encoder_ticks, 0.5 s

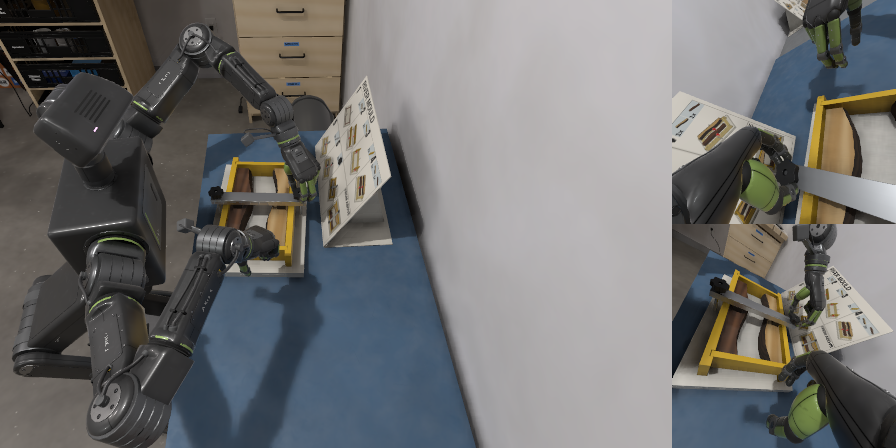R joints 144 73 -118 138 109 -60 15, 320 -180 125, 0 0 -100, 65 76 0, 49, tips 15 15 125, 24 79 125, 7 79 125, -10 40 66, -21 39 59. L joints 128 31 -120 103 124 -40 -6, 460 29 108, 0 0 -100, -44 90 0, 29, tips 15 -26 124, 24 -69 125, 6 -69 125, -10 -40 60, -21 -40 55. Torso joints 281. Base. Camera 334 -766 946, 18 61 -77, 97 -24 4
3690,2877,705,3615,3285,1367,2222,49,15,15,125,24,79,125,7,79,125,-10,40,66,-21,39,59,3504,2405,683,3224,3454,1598,1978,29,15,-26,124,24,-69,125,6,-69,125,-10,-40,60,-21,-40,55,281,0,0,2048

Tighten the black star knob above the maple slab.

3689,2878,704,3617,3282,1369,2223,49,15,15,125,23,79,125,7,78,125,-10,40,66,-21,39,60,3450,2418,738,3188,3499,1540,1839,14,18,-57,112,22,-52,120,5,-52,118,-10,-42,56,-21,-41,52,282,0,0,2048
